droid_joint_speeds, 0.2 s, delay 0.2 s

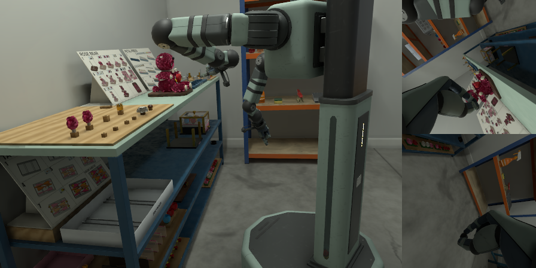R joints 70 10 19 61 51 5 37, 403 -364 494, -33 -10 -94, 44 -89 -6, 3, tips 13 30 105, 13 54 106, 6 37 57, -8 35 51. L joints 96 29 61 133 -16 81 -161, 485 22 905, 89 31 -34, -34 94 -4, 0, tips 13 -34 105, 14 -42 105, 5 -37 56, -8 -35 50. Torso joints 629. Base. Camera -416 989 1026, 67 -69 -28, -73 -68 -7

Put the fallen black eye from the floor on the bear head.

[0.01, 0.00, -0.01, 0.02, 0.00, 0.00, 0.01, 1.00, 0.000, 0.000, 0.000, 0.000, 0.000, 0.000, 0.000, 0.000, 0.000, 0.000, 0.000, 0.000, 0.00, 0.00, -0.01, 0.01, -0.06, 0.00, -0.05, 1.00, 0.000, 0.000, 0.000, 0.000, 0.000, 0.000, 0.000, 0.000, 0.000, 0.000, 0.000, 0.000, 0.091, 0.000, 0.000, 0.00]
